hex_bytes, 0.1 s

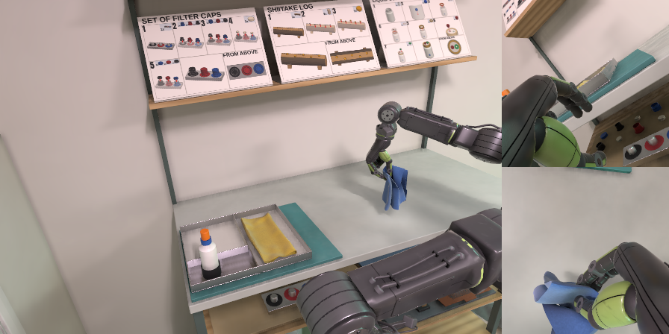R 436 527 1015, 47 86 -19, -79 51 33, 0, tips 15 42 123, 23 55 125, 6 54 124, -10 43 56, -22 42 51. L 152 699 641, -27 71 65, 28 70 -66, 52, tips 15 -13 124, 23 -80 125, 6 -81 125, -10 -40 66, -21 -39 60. Base. Camera 699, -4 41 91, 100 9 0

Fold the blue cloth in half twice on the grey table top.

7FD7FF80681D7FA7F4FFF800800800800800800800800800800800800800800800800800800800800800748800800800800800800800800800800800800800800800800800800
